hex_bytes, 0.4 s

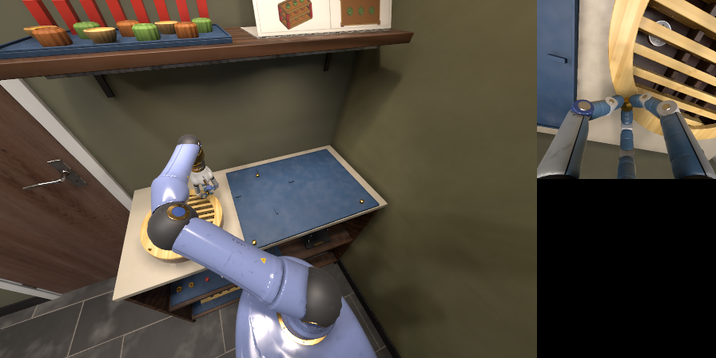R -270 617 501, 0 100 0, -100 0 -9, 10, tips 0 -12 145, 11 7 146, -11 7 146. Base. Camera 1532, 0 73 69, 100 0 0

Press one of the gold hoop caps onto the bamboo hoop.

8068008348197FC81BEAA800800800800800800800800800800800800
